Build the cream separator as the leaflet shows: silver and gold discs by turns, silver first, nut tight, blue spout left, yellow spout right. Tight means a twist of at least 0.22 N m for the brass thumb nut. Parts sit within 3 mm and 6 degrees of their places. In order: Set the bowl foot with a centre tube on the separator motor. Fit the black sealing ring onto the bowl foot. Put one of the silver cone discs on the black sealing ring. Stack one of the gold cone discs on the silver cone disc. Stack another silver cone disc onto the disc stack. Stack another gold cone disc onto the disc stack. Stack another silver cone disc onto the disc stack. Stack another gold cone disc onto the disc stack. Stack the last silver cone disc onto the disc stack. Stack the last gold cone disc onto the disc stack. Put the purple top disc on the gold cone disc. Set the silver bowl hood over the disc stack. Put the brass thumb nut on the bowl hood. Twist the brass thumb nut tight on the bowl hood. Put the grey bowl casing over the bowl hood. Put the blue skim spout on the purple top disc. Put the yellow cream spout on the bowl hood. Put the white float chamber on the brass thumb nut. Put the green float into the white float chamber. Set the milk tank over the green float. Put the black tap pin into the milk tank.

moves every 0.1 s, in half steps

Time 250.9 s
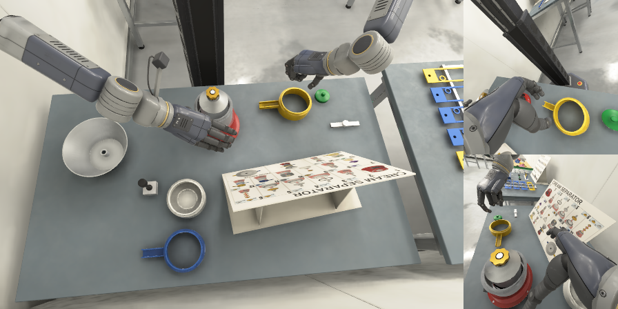C570 R487646324522590539588500452096t515464606i521630607m504630608r487630605l470622588e384577344 L558654366500600501577501436050t515485625i523421626m507421625r490460566l478461560e610579409

R481502415490536507500t501500500e499474484
R481506415490534509500t501500500e505478479
R479510414490534509500e511486477
R481514415490536509500e515502481
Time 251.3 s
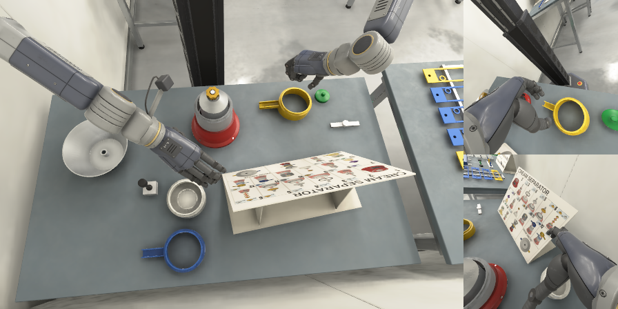C570 R483648304525594525572500430096t515464606i521630607m504630608r487630604l469624584e385573340 L558654366500600501577501436050t515485625i523421626m507421625r490460566l478461560e610579409

R482518417491536511500e518518487
R483520418491536511500e523538493
R482524417491536511500e527546494
R482526417492536512500
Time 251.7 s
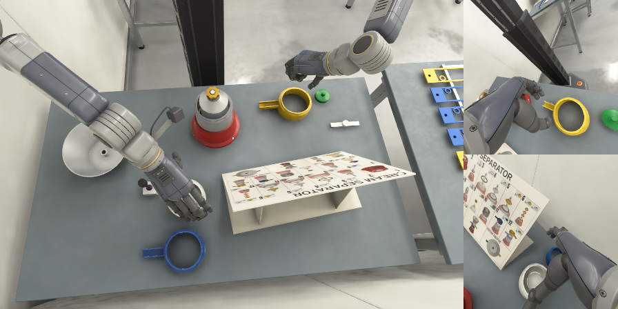C570 R480653284522597513550500414096t515464606i521630607m504630608r487630604l469624584e390579338 L558654366500600501577501436050t515485625i523421626m507421625r490460566l478461560e610579409

R482530420495536512500
R483534421495536512500
R483538421496536514500
R483542424496536514500e561530469
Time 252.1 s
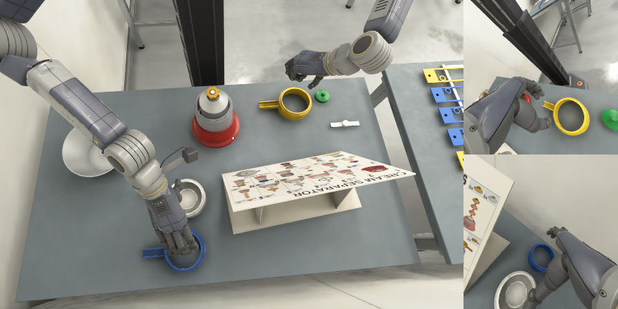C570 R476660265516599505525501403096t515464606i521630607m504630608r487631604l469624584e400588334 L558654366500600501577501436050t515485625i523421626m507421625r490460566l478461560e610579409

R486548427496536514500e569524466
R487554431496536514500e578522465
R488564441499536514500e588522467
R490568453499534514500e594520470
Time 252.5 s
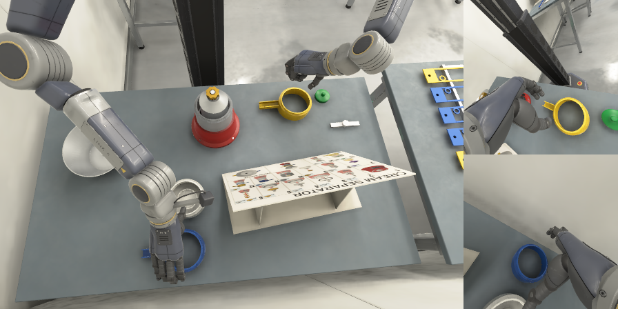C570 R473672249506600501498501400096t515464606i521630607m504630608r487631604l469624584e416592327 L558654366500600501577501436050t515485625i523421626m507421625r490460566l478461560e610579409

R494558473499528511500
R496542490500518508500
R497526500500510506500
R499514501500506503500
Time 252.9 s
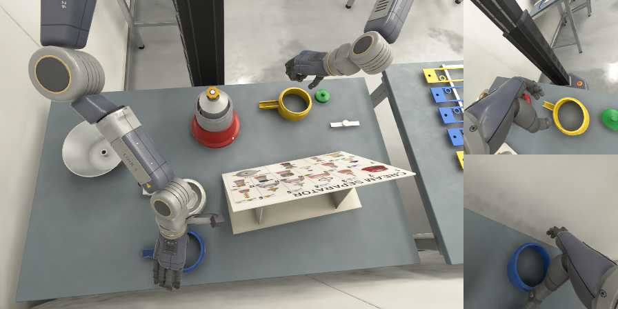C570 R472682245500600501483501401096t515464606i521630607m504630608r487631604l469624584e429595324 L558654366500600501577501436050t515485625i523421626m507421625r490460566l478461560e610579409

hold
hold
hold
R500516503499500499500
